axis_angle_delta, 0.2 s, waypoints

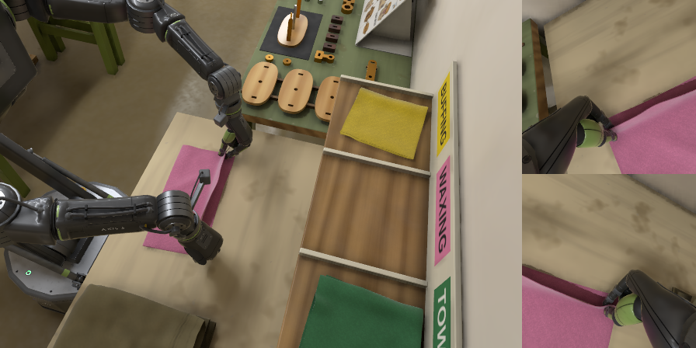R 623 -129 25, -44 22 -87, 88 -9 -47, 0, tips 8 40 124, 17 50 125, 7 44 64, -10 42 57, -22 42 52. L 604 137 25, -44 -22 -87, -88 -9 47, 0, tips 14 -38 126, 17 -54 126, 7 -44 64, -10 -43 57, -21 -41 52. Base. Camera 846 -497 896, -12 56 -82, 96 26 4

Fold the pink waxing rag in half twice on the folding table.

right position: 0.0 0.0 0.1; rotation: 0.24 -0.91 0.34 0.1; gripper: 1.3; thumb: 0.7 -1.4 0.0; index: -0.2 1.7 0.0; middle: 0.0 -0.1 0.8; ring: 0.0 -0.1 0.5; little: 0.0 -0.2 0.4
left position: 0.0 0.0 0.1; gripper: 1.3; thumb: 0.1 1.2 -0.2; index: -0.2 -1.5 0.0; middle: 0.0 0.1 0.9; ring: 0.0 0.3 0.8; little: 0.1 0.2 0.7
